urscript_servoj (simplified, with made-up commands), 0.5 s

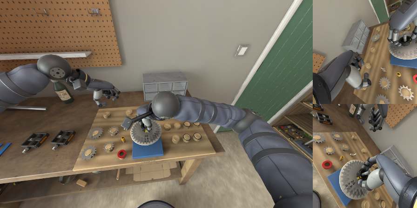R joints 76 17 -70 122 52 -93 60, 419 62 169, 2 1 -100, 82 58 2, 37, tips 15 19 124, 24 71 125, 7 72 125, -10 40 63, -21 39 57. L joints 94 67 -77 115 93 -68 9, 498 230 226, 1 0 -100, -76 64 -1, 17, tips 17 -25 107, 17 -69 108, 6 -44 75, -10 -40 66, -22 -39 60. Torso joints 704. Base. Camera 134 3 543, 75 3 -66, 3 -100 0
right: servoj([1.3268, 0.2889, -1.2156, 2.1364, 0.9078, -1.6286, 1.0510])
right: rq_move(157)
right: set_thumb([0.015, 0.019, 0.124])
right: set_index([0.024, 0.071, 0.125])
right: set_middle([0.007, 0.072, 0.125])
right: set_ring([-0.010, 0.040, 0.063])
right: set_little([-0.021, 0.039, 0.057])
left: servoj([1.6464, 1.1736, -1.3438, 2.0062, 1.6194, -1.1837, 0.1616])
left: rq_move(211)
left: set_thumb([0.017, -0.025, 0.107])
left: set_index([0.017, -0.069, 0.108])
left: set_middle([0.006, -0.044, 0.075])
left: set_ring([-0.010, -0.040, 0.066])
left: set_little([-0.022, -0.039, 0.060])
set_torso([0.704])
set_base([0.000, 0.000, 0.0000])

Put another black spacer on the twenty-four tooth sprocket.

right: servoj([1.3052, 0.2965, -1.2340, 2.1439, 0.8805, -1.6155, 1.0531])
right: rq_move(156)
right: set_thumb([0.014, 0.018, 0.124])
right: set_index([0.024, 0.072, 0.125])
right: set_middle([0.007, 0.073, 0.125])
right: set_little([-0.021, 0.039, 0.056])
left: set_index([0.017, -0.068, 0.108])
left: set_ring([-0.011, -0.040, 0.066])
left: set_little([-0.021, -0.039, 0.060])
